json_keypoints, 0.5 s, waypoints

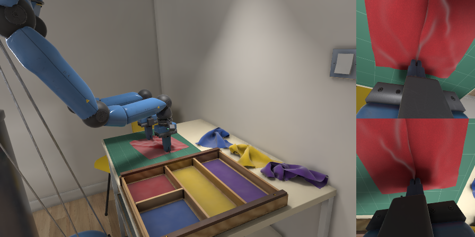R 544 -37 806, 0 0 -100, 99 17 0, 2. L 516 151 806, 0 0 -100, -99 -16 0, 3. Base. Camera 195 -1021 1286, 37 88 -31, 91 -41 -7
{"right": {"points": [544.9, -37.2, 926.2, 533.5, -39.3, 806.2, 555.3, -35.7, 806.1]}, "left": {"points": [515.8, 150.3, 926.2, 504.4, 148.7, 806.2, 527.4, 152.6, 806.2]}, "base": [0.0, 0.0, 0.000]}

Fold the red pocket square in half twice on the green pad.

{"right": {"points": [545.3, -38.5, 929.8, 532.6, -40.7, 809.9, 555.5, -36.9, 809.7]}, "left": {"points": [515.8, 151.3, 930.9, 504.5, 149.7, 810.9, 526.9, 153.4, 810.9]}, "base": [0.1, 0.2, 0.000]}
